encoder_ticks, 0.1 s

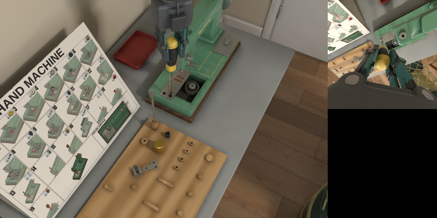R joints 119 11 59 67 127 81 100, 890 33 246, 0 1 -100, -82 -57 -1, 28. Torso joints 530. Base. Camera 727 605 840, 17 -54 -82, -96 -29 -1
3402,2168,2717,2805,3492,2965,3189,28,530,0,0,2048

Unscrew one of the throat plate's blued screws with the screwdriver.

3401,2167,2713,2805,3493,2961,3209,0,530,0,0,2048
